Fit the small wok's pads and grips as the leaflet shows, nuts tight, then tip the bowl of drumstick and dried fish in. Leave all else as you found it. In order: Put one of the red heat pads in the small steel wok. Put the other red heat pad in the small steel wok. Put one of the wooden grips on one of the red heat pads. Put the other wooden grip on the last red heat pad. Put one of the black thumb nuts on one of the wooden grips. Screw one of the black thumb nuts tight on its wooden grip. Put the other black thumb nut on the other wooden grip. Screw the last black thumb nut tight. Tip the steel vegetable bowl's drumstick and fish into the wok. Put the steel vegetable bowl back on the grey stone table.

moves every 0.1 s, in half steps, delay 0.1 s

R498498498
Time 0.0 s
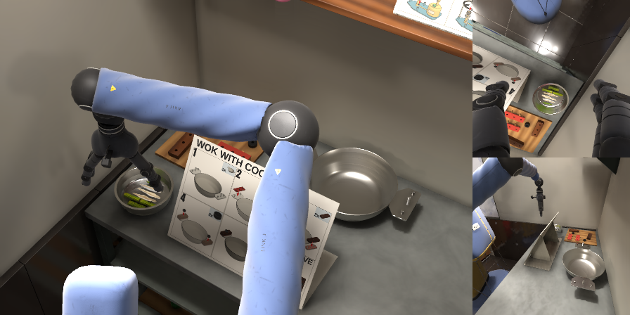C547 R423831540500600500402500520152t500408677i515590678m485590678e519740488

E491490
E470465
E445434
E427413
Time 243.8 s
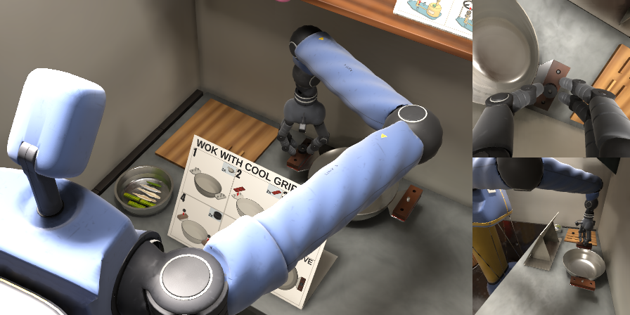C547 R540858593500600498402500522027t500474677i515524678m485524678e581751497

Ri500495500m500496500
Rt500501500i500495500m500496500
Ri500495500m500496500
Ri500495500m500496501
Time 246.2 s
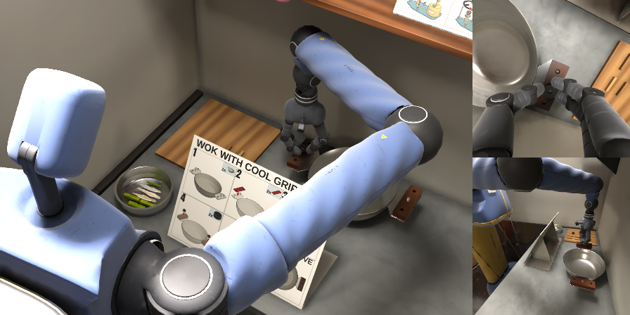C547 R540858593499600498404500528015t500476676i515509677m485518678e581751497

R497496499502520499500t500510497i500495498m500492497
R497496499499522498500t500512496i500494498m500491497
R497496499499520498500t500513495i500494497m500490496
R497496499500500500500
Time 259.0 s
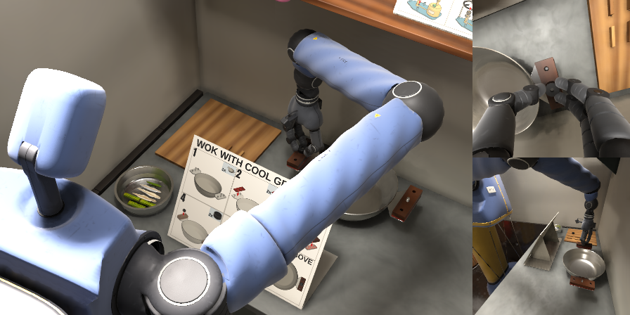C547 R541858593500600500444500583015t500479676i515516678m485517678e579736498

R496496497500512500500
R497496499500512500500
R497496499500510500500
R496496497499510498500
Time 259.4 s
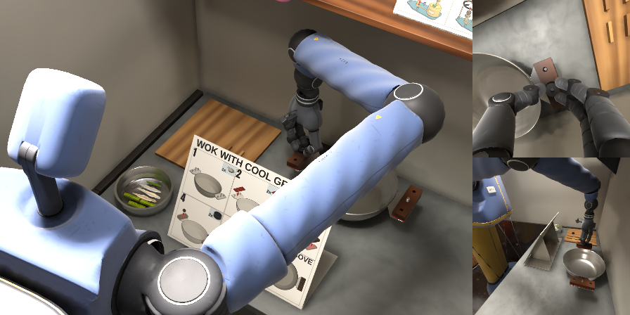C547 R541858593500600501450499587015t500479676i515516678m485517678e579737497

R496496497499512498500
R497496499500512500500e496498505
R497496499500512500500e492488507
R497498499500512500500e492488507
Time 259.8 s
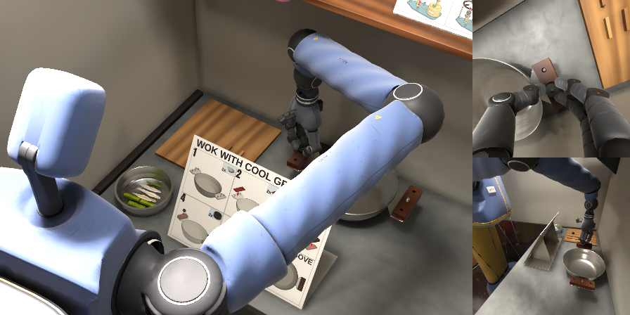C547 R541858593500600500455500589015t500479676i515516678m485518678e579737497

R497498499500512500500
R497496499500512500500e496500505
R499496498500512500500
R497498499499510498500
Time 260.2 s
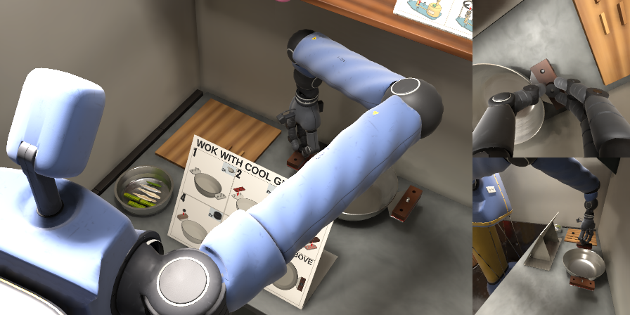C547 R541858593500600501462499593014t500479676i515514677m485518678e578734498

R496498497499510498500i500489495m500481492
R496498497500512500500
R498498496500510500500
R499496498500506500500
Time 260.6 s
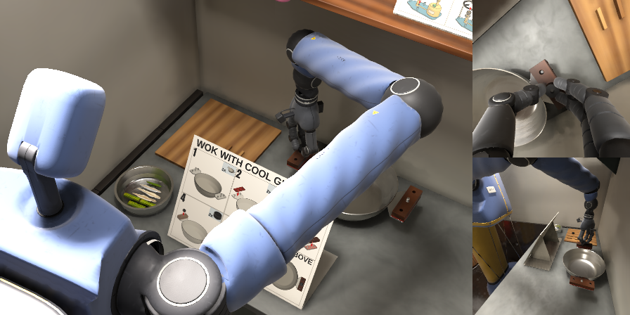C547 R541858593500600501469499595014t500480676i515514677m485519678e578735498

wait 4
Rt500510497i500495498m500489497
Rt500499500i500499500m500499500
Rt500499500i500501500m500501500
R499498498t500498500i500503500m500502500
R499498498t500497500i500504500m500503500
Rt500492500i500513500m500508500
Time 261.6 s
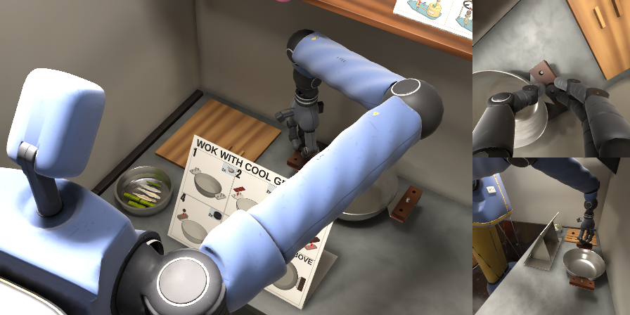C547 R541858593500600501471499596018t500478676i515515677m485521678e579735498

Rt500491500i500517500m500511500
Ri500517500m500511500
Ri500507501m500508500
Ri500500501m500505500
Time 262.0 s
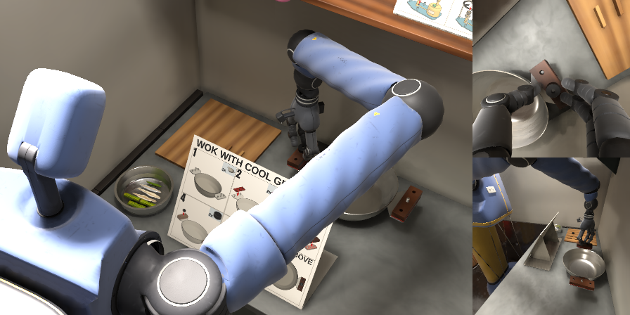C547 R541858593500600501471499596039t500469676i515531677m485530678e579735498

hold
Rt500500501i500498500m500501500
hold
Rm500499501
Rm500498501
R497492499
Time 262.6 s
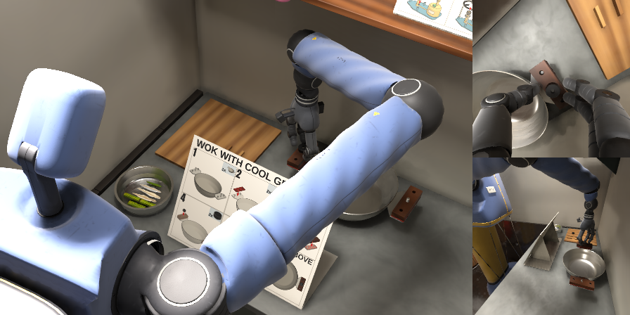C547 R541858593500600501471499596042t500468677i515531678m485534678e579735498

R497484499m500497500
R493474504500496500500
R486470508498494501500
R474476510497492499500
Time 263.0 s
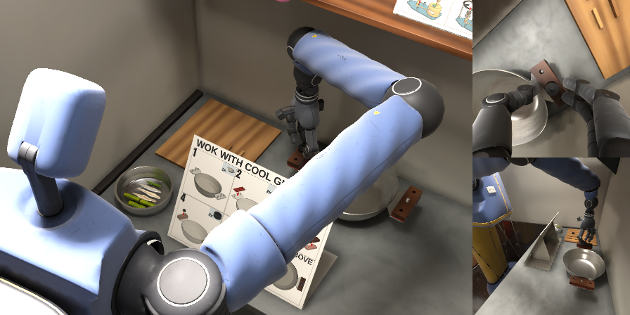C547 R541856594500600501470499595041t500468677i515531678m485532678e578733498

R461488512499488498500e473490526
R454496516500486500500
R452498517500486500500
R451500515500486500500
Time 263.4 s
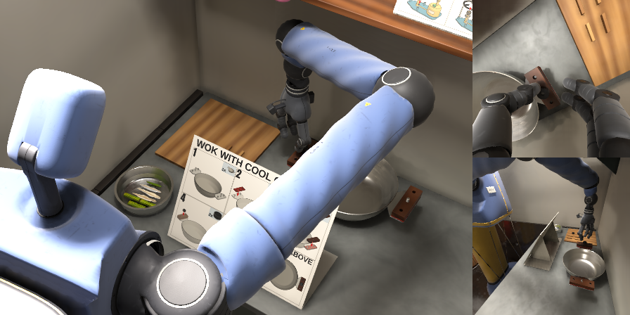C547 R532853597500600500461500592040t500468677i515531678m485531678e572731504

R452504513500486500500
R452506513500488500500
R454508512500488500500
R453510510500488500500e472508527
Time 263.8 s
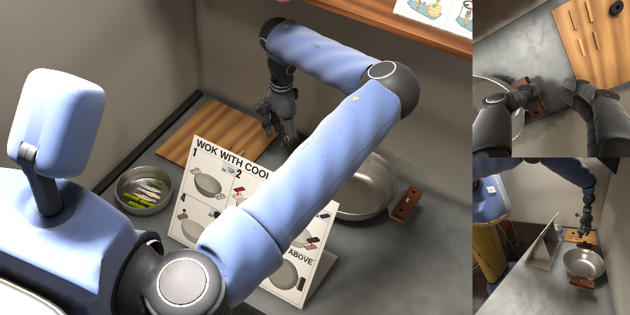C547 R522854601500600500452500588040t500468677i515531678m485531678e566732509

R452512508500488500500e474506523
R451512506502488499500e474510523
R449512507500488500500e472512524
R450510509500488500500
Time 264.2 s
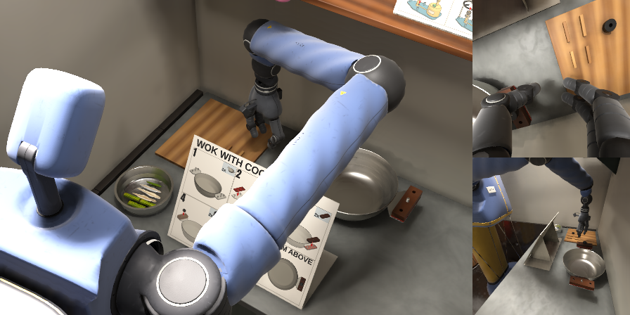C547 R514857603500600500445500583040t500468677i515531678m485531678e562733513

R451510511500488500500
R453512510500488500500
R452512508503488501500
R454512507503488501500
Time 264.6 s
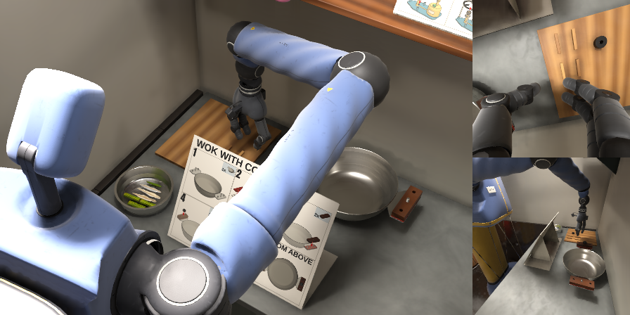C547 R502861605500600499436500577040t500468677i515531678m485531678e554735520

R454512507500488500500
R452514508500488500500e463506525
R452514508500488500500e463510525
R452512508500488500500e465516524
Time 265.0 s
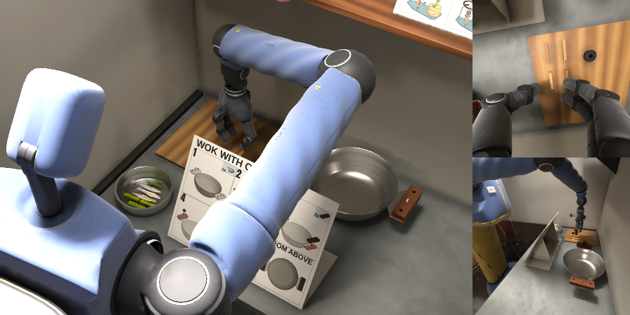C547 R493864607500600500430500572040t500468677i515531678m485531678e549736524

R454512507500488500500e466512521
R453512510502488499500
R453512510502488499500
R452512508500488500500
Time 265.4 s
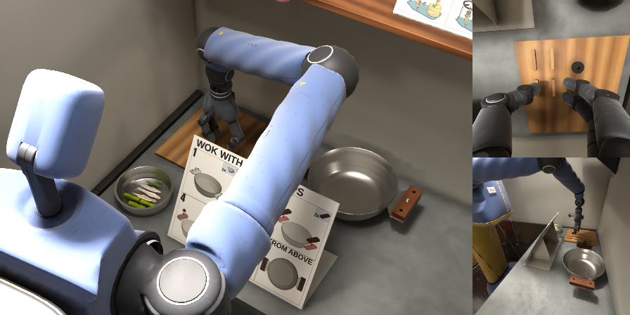C547 R483867609500600500424500565040t500468677i515531678m485531678e541738528

R452514508500488500500
R455516509500490500500
R458522507500492500500
R463522504
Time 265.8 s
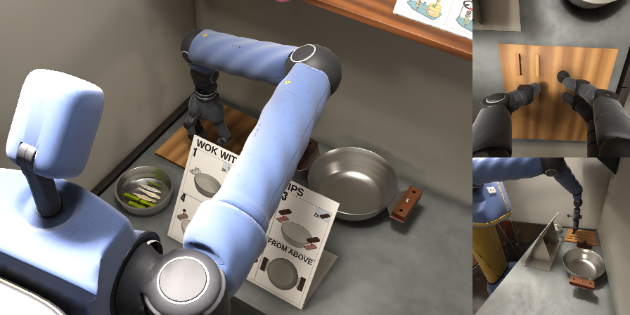C547 R473871612500600499419500558040t500468677i515531678m485531678e534741533

R472518504
R484510504
R493502499
R496498497
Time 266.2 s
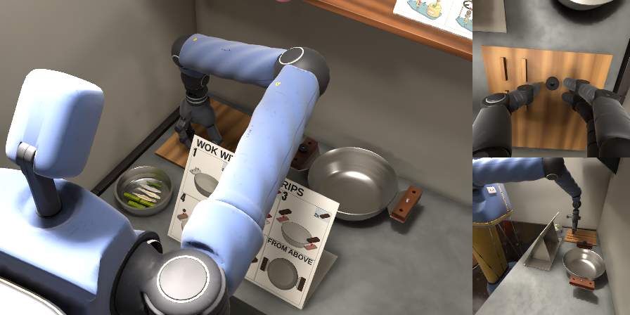C547 R468875613500600499417501556040t500468677i515531678m485531678e529744535

hold
hold
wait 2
R496502497
R498506496e495504503
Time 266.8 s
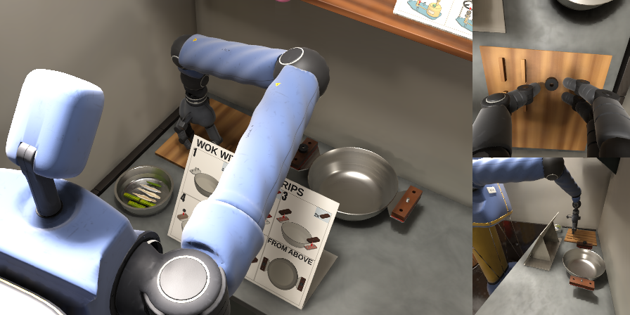C547 R467875613500600499417500556040t500468677i515531678m485531678e529745535

R498508496500498500500
R498508496
R495510496
R496508497503500501500
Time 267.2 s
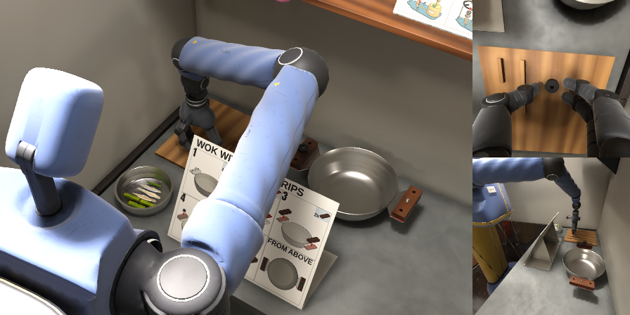C547 R468878612500600499417500556040t500468677i515531678m485531678e529745535

R496508497
R499506498
R497504499
R497498499
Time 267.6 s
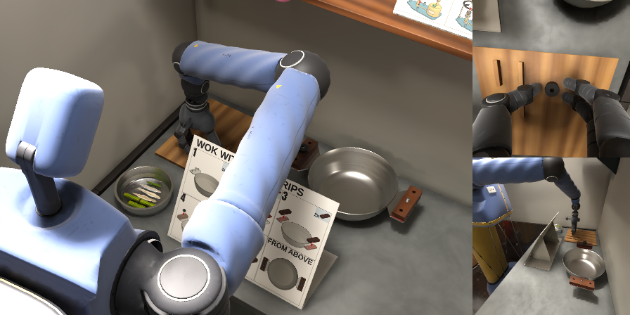C547 R467880612499600500417499556040t500468677i515531678m485531678e529747535

Rm500499500
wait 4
Rt500501500i500499500m500499500
Rt500506500i500495500m500494500
hold
Rt500506500i500495500m500494500
